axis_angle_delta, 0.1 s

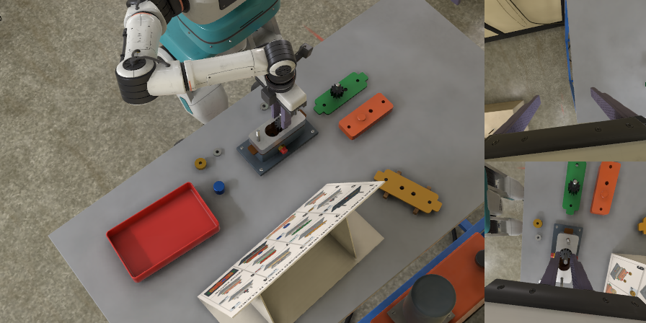R 436 -161 1024, 0 0 -100, 100 -5 0, 26. L 493 453 1059, 0 0 -100, 0 -100 0, 128. Base. Camera 1082 -727 2562, -36 24 -90, 65 76 -6

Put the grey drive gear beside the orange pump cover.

right position: 0.1 0.1 -0.9; rotation: -0.46 0.50 0.73 0.1
left position: 0.0 0.0 0.0
base: 0.0 0.0 0.0
